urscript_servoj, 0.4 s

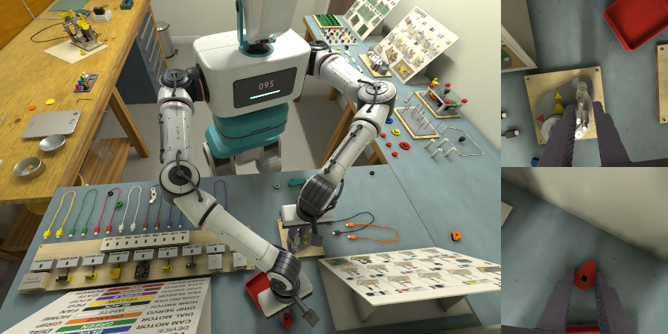R joints 83 17 -101 52 -98 61 38, 681 -164 17, 32 1 -95, 2 -100 0, 27. L joints 99 -2 -109 66 107 -77 47, 502 -42 96, 0 0 -100, -29 -96 0, 23. Torso joints 369. Base. Camera 663 -285 782, -53 25 -81, 40 92 2
servoj([1.4553, 0.3018, -1.7653, 0.9034, -1.7176, 1.0612, 0.6562]) # right
rq_move(200) # right
servoj([1.7331, -0.0329, -1.8974, 1.1440, 1.8627, -1.3475, 0.8235]) # left
rq_move(208) # left
set_torso([0.369])
set_base([0.000, 0.000, 0.0000])

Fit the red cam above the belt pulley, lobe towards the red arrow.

servoj([1.4555, 0.3018, -1.7655, 0.9042, -1.7179, 1.0613, 0.6569]) # right
rq_move(254) # right
servoj([1.7423, -0.0309, -1.8888, 1.1445, 1.8676, -1.3602, 0.8226]) # left
rq_move(188) # left
